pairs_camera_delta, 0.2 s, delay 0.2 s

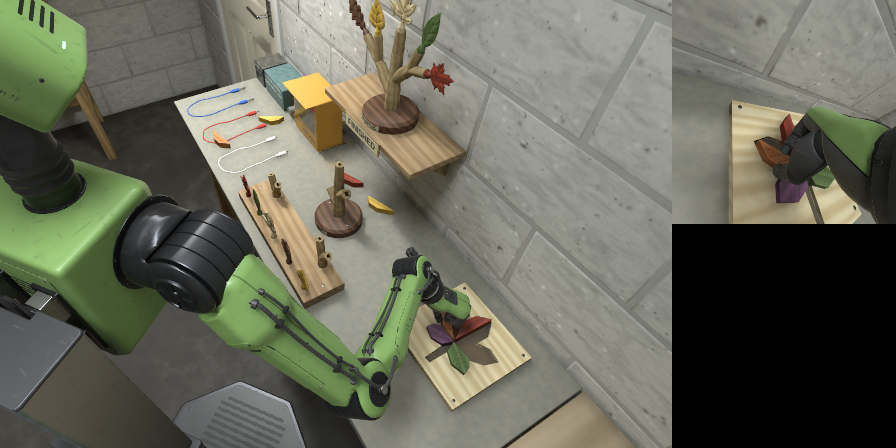R 268 230 1041, 2 67 74, 99 8 -10, 8, tips 15 32 124, 15 64 125, 6 45 63, -10 43 56. Base. Camera 986, 0 -64 -77

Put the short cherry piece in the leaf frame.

position x=+0 y=-1 z=+1 rotation rx=+0.0 ry=+0.1 rz=+0.0 grip=-8 thumb thumb_x=+1 thumb_y=+10 thumb_z=-2 index index_x=+2 index_y=-11 index_z=-3 middle middle_x=+0 middle_y=+0 middle_z=+0 ring ring_x=+0 ring_y=+0 ring_z=+0 | base forward=+0 left=+0 turn_left=+0.0
